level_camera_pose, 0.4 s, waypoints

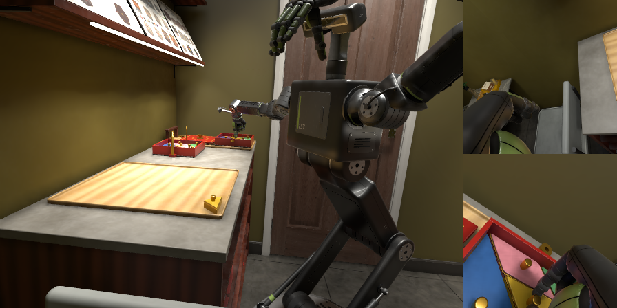R 43 283 1828, 2 100 6, 24 -6 97, 2, tips 16 34 124, 16 57 125, 7 45 63, -10 43 56, -22 42 51. L 136 -81 634, 0 100 0, 93 0 38, 96, tips 15 12 123, 21 -106 124, 4 -106 125, -13 -107 122, -28 -104 102. Base. Camera 1196, 1 22 98, 100 -4 0
R511571707502600506524494597002t500500500i500500500m500500500r500500500l500500500 L534480409500600500593500538096t500500500i500500500m500500500r500500500l500500500 B500500500

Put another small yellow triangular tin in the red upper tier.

R511572707502600506524494597000t501510497i502489496
